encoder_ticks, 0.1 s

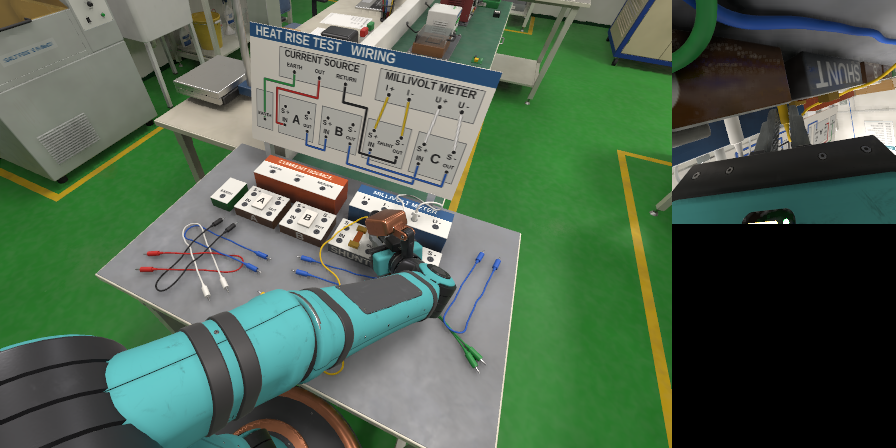R joints 40 -7 134 82 63 -122, 576 -172 854, 78 50 -37, -53 85 0, 15. Camera 67 -167 1484, 64 13 -76, 21 -98 2
2500,1973,3572,2983,2765,660,15

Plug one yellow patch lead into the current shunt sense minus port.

2501,1973,3571,2982,2766,662,31
